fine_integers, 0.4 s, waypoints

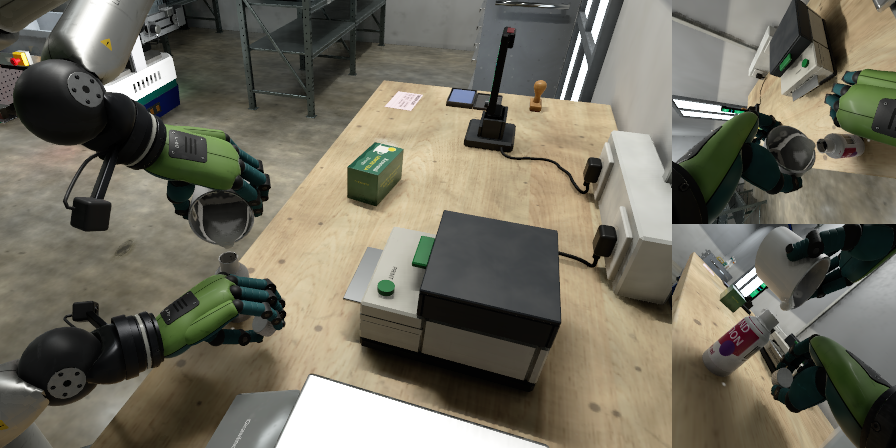R 574 134 53, 51 47 -72, 30 69 66, 22, tips 16 28 124, 22 65 125, 4 65 125, -12 60 121, -27 62 109. L 495 197 169, -23 41 -88, -87 -50 -1, 70, tips 15 -8 125, 21 -92 126, 4 -92 126, -12 -91 122, -27 -93 108. Camera 804 -209 502, -28 75 -59, 94 34 -1
57380,13399,5263,6604,25026,8758,2162,1558,2843,12403,2158,6475,12523,405,6534,12477,-1249,5974,12112,-2709,6191,10924,49466,19661,16925,-24519,14170,6021,6958,1460,-759,12539,2131,-9210,12600,424,-9224,12589,-1241,-9082,12153,-2715,-9256,10797

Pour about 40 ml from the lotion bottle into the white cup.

57369,13373,5276,6604,25025,8758,651,1886,5637,11313,2011,4381,11720,466,5723,12176,-1250,5968,12114,-2704,6241,10926,49605,19317,17053,-24072,13931,6878,5467,1737,-4756,11740,2010,-6294,12400,390,-8329,12566,-1222,-8857,12159,-2714,-9327,10771
